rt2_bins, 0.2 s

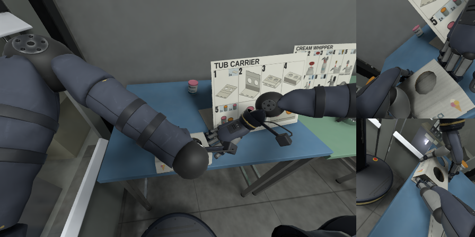R 370 -219 2, 2 -13 -99, -4 99 -13, 30, tips 55 104 74, 27 144 97, 6 155 101, -18 145 97, -40 123 85. L 373 -47 30, 14 1 -99, -99 -7 -14, 96, tips 16 25 115, 22 -112 122, 4 -107 125, -12 -104 121, -28 -106 101. Base. Camera 129 -8 438, 70 -6 -71, -9 -100 0

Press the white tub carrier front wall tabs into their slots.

0 128 128 129 127 127 128 214 128 128 128 128 128 128 127 129 127 128 128 128 128 128 128 128 128 128 129 122 128 0 128 128 128 128 128 128 128 128 128 128 128 128 128 128 128 128 128 128
